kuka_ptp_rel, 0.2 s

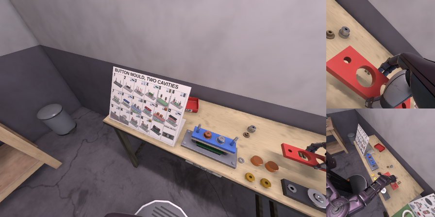R joints 107 74 -124 92 -102 37 -155, 521 -405 108, 0 0 -100, 100 -1 0, 52, tips 13 8 105, 20 73 105, 5 73 105, -8 36 47, -18 35 43. Torso joints 679. Base. Camera 124 30 562, 63 30 -72, 43 -90 0

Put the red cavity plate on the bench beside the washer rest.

PTP_REL {A1 -4.88, A2 -1.78, A3 -0.06, A4 -6.94, A5 6.37, A6 -5.30, A7 -7.42}
GRIP(37.7)
